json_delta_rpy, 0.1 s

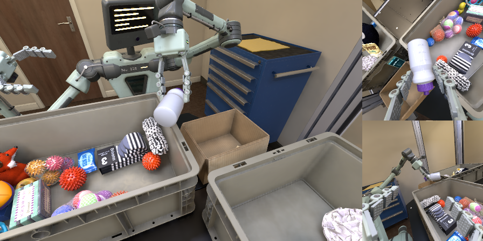R 415 -262 321, 35 93 -7, 84 -34 -43, 116. L 586 61 265, 48 -14 -87, -55 -82 -17, 54. Camera 963 -54 490, -74 26 -62, 34 94 -1

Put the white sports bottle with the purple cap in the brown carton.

{"right": {"position": {"x": 0.0, "y": 0.1, "z": 0.0}}, "left": {"position": {"x": -0.9, "y": 22.1, "z": -1.5}, "rotation": {"roll": -0.5, "pitch": 0.4, "yaw": -4.1}, "grip": 0.38}}
